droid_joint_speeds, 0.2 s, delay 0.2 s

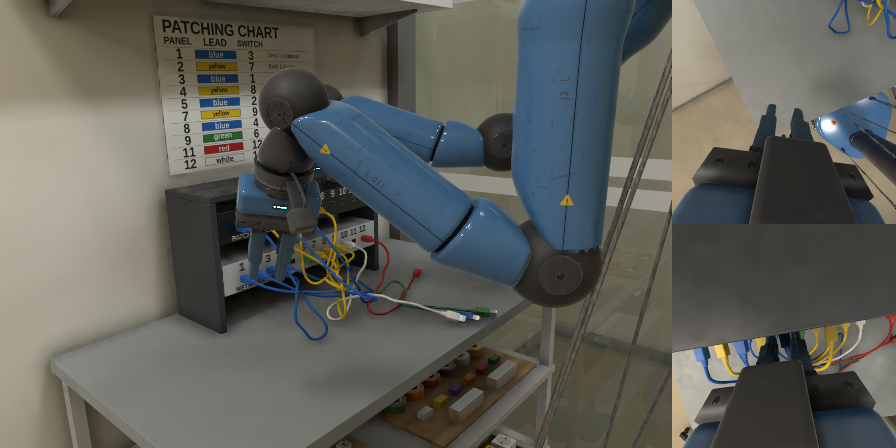R joints -29 35 75 -11 -88 27, 653 50 207, 40 0 -91, 0 -100 0, 21. L joints 33 -7 136 17 -111 -61, 387 342 219, 38 -7 -92, -57 -81 -17, 24. Torso joints 755. Base. Camera -140 761 437, 67 -70 -24, -73 -69 -4

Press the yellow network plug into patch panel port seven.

[-0.03, -0.03, 0.30, -0.01, -0.27, -0.02, 0.75, 0.00, 0.00, 0.01, 0.00, 0.00, 0.00, 0.75, 0.000, -0.002, 0.000, 0.00]
